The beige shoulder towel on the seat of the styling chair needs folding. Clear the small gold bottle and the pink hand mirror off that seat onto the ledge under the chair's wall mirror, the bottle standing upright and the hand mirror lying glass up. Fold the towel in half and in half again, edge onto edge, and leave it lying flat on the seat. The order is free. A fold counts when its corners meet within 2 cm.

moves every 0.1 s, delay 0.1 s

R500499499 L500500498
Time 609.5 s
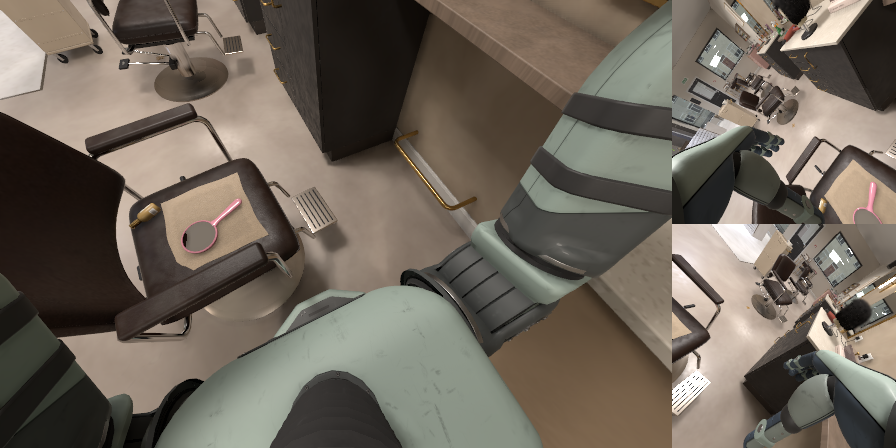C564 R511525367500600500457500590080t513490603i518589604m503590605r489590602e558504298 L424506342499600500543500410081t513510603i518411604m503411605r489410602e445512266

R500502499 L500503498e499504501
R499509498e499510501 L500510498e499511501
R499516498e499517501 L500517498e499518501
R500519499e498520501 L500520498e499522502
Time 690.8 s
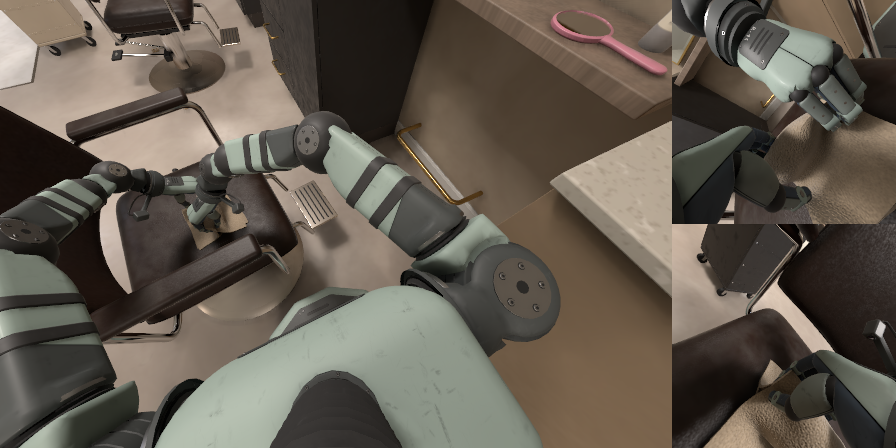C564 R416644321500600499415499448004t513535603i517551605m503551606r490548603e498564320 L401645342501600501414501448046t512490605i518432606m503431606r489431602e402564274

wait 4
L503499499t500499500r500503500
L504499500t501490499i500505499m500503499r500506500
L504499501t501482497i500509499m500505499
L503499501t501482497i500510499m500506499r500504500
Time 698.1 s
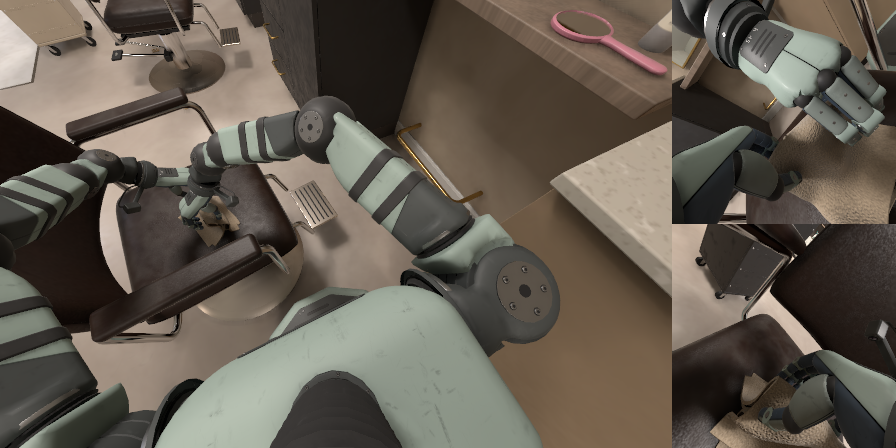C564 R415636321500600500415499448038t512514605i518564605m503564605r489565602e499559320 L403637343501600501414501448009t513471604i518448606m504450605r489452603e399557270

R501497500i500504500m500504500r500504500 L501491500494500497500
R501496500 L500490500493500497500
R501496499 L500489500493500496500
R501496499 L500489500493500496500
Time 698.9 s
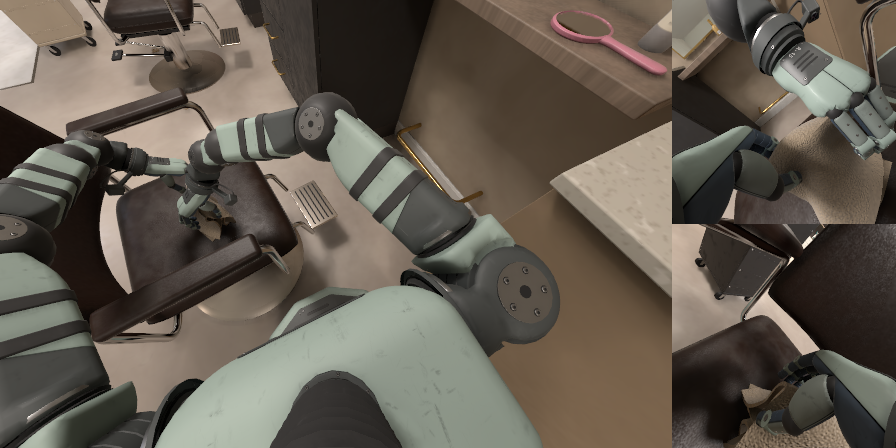C564 R415634321500600500414499448046t512510605i518568605m503569605r489569602e500557320 L403629343512598482414501448009t513471604i518449606m504450605r489453603e404564276

L501491499494500496500
R502498499
hold
R501499499
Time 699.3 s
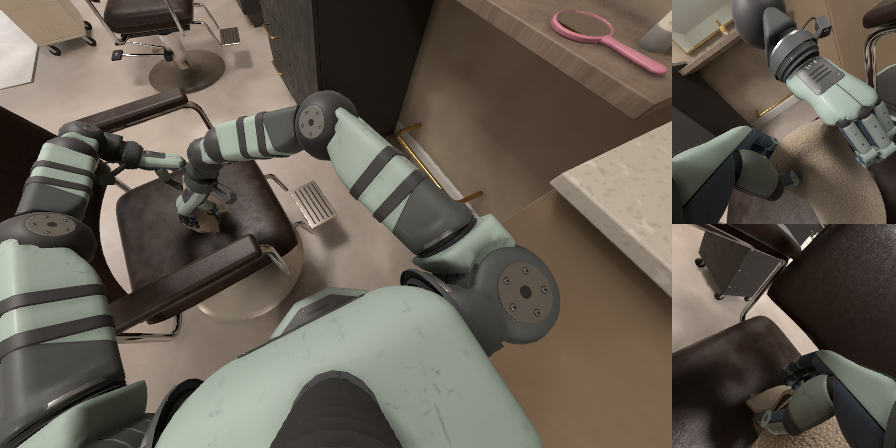C564 R416633321500600500415499448046t512510605i518568605m503569605r489569602e500556320 L403626343516596475414501448009t513471604i518449606m504450605r489453603e407569279

hold
L501498499
hold
hold
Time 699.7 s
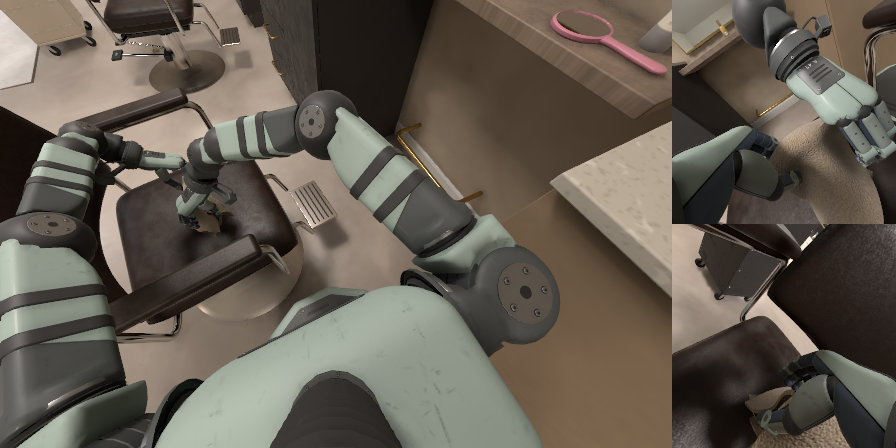C564 R416633321500600500414499448046t512510605i518568605m503569605r489569602e500557320 L403626343516596476414501448009t513471604i518449606m504450605r489453603e408570279

hold
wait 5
R503499500501500501500t500497500i500503500m500503500r500503500
R504499501t500494500i500506500m500506500r500506500
R505499502502500501500t500491500i500509500m500509500r500509500
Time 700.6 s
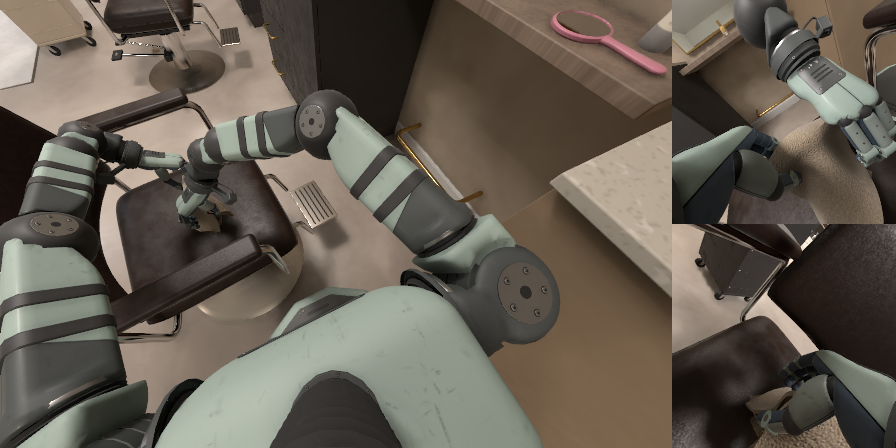C564 R416633321499600500415499448049t512509605i518570605m503570605r489570602e500556320 L403626343516596476414501448009t513471604i518449606m504450605r489453603e408570279

R506499502502500501500t500489500i500511500m500511500r500511500
R505499502502500501500t501488500i500509501m500511500r500511500
R505499501502500501500t501491499i500509500m500509500r500509500
R505499501502500501500
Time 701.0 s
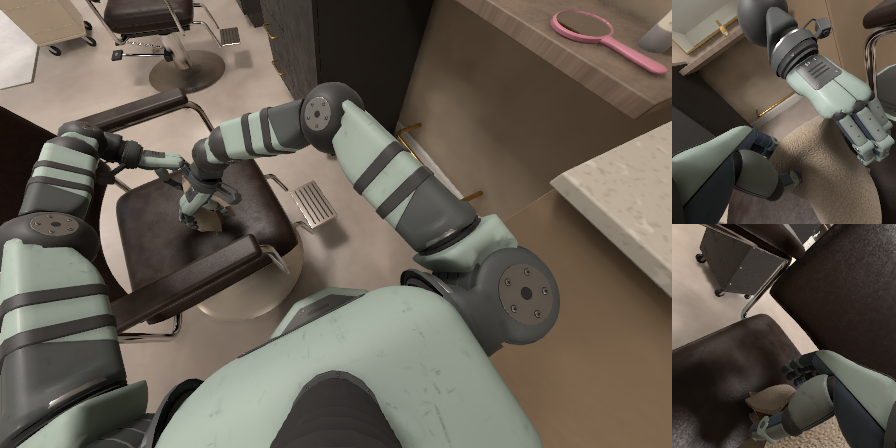C564 R418633322498600503415500448076t512495605i518583606m503583606r489584602e502554321 L403626343516596476414501448009t513471604i518449606m504450605r489453603e408570279

R505499502502500502500
R505500502502500502500t500499500
R505500501502500501500
R504499502503500502500
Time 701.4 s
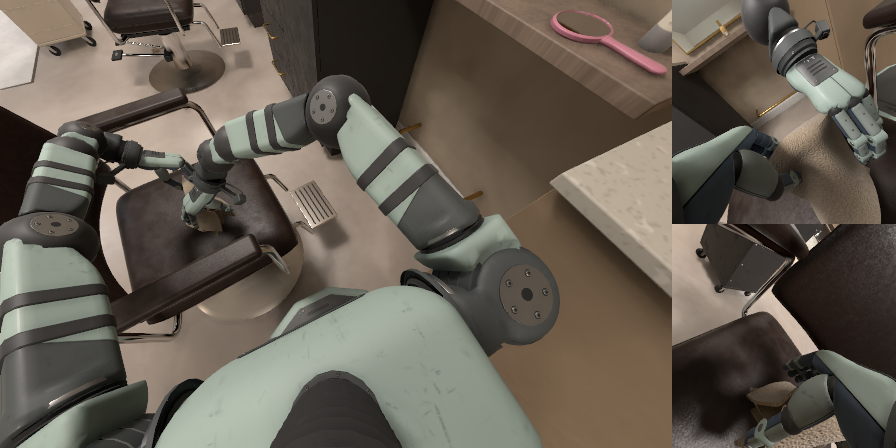C564 R419634323496600506415499448080t513492604i518587605m503587605r489587602e504553322 L403626343516596476414501448009t513471604i518449606m504450605r489453603e408570279

R503499504504500503500e505501504
R501499506504500503500
R499500505505500503500
R497500506505500503500
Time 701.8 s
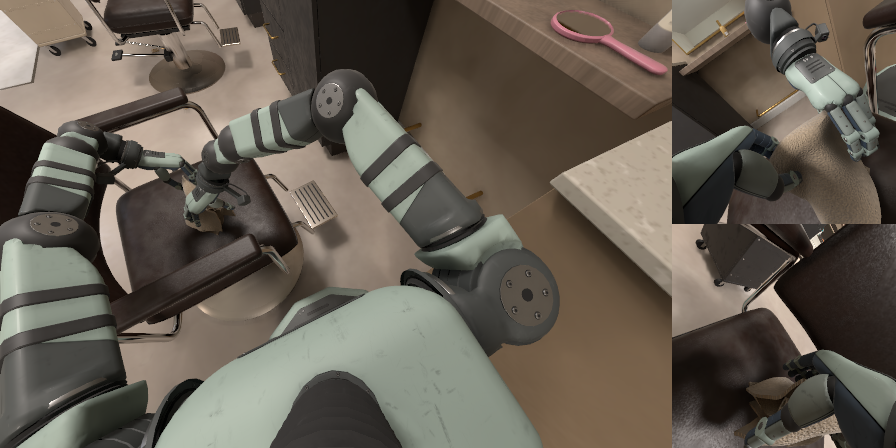C564 R420633325492599511415499448080t513492604i518587605m503587605r489587602e506552323 L403626343516596476414501448009t513471604i518449606m504450605r489453603e408570279

R496500505505500503500
R496500505505500503500 L502495498
R497500505505500503500 L502492498
L502490498
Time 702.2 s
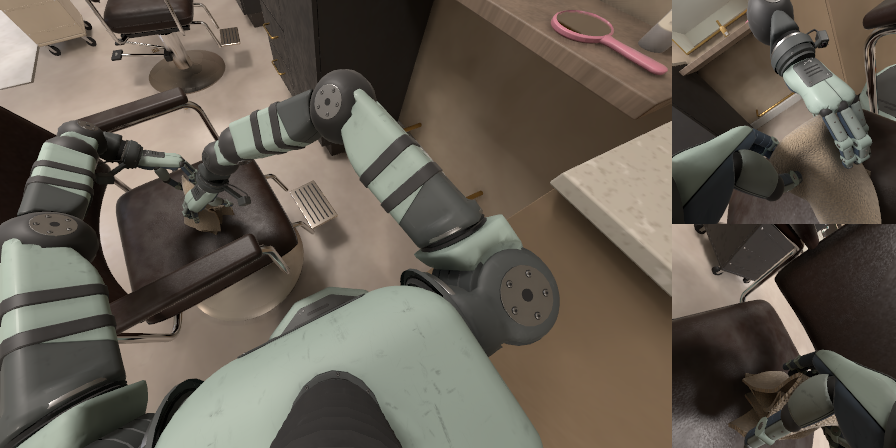C564 R418634328488597519415499448080t513492604i518587605m503587605r489587602e505552323 L403625343516596476414501448009t513471604i518449606m504450605r489453603e407568279

R500499501 L502491498
L502491498
L502491498
L502490498
